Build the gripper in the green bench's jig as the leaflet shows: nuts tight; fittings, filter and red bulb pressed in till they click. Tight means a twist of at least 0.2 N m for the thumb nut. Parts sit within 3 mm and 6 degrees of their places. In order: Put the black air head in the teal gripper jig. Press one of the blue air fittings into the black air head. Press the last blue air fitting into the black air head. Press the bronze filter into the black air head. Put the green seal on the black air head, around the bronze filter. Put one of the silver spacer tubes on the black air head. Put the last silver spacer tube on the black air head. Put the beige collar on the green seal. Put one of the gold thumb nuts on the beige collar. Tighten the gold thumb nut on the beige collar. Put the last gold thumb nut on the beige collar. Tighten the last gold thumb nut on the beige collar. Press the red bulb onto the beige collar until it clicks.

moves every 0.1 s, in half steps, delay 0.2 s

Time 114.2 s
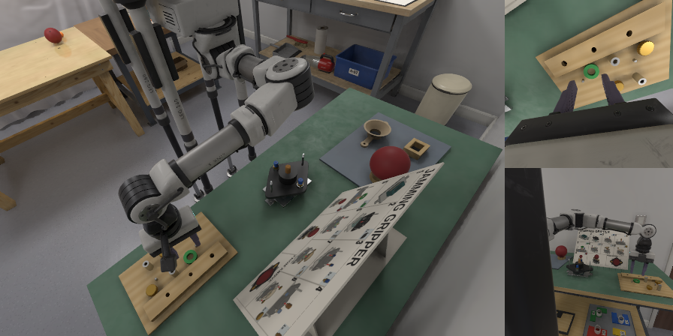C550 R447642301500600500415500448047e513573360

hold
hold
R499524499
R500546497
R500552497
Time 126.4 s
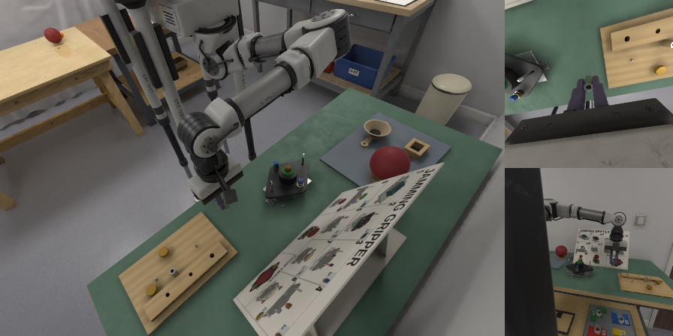C550 R478628329500600499425500433015e540560392

R592488554
R588494550
R565502537
R539510523
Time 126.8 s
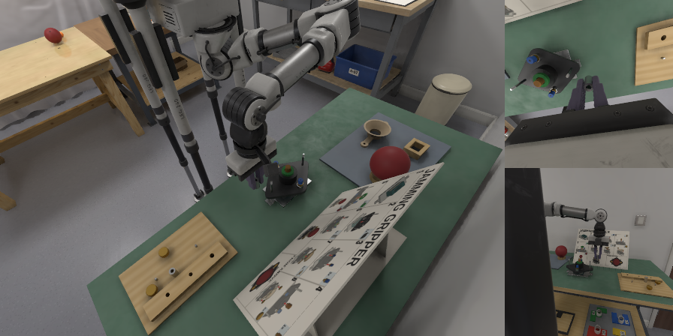C550 R497626340500600499425500433015e549561412

R517510511
hold
hold
hold
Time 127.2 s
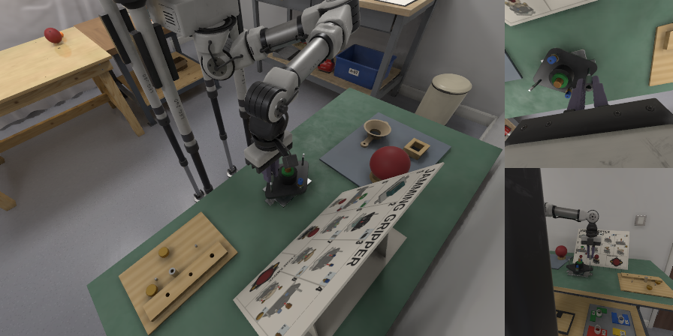C550 R502627343501600500425500433015e551562418

R500500500501500501500
hold
hold
R500502500
R499508499
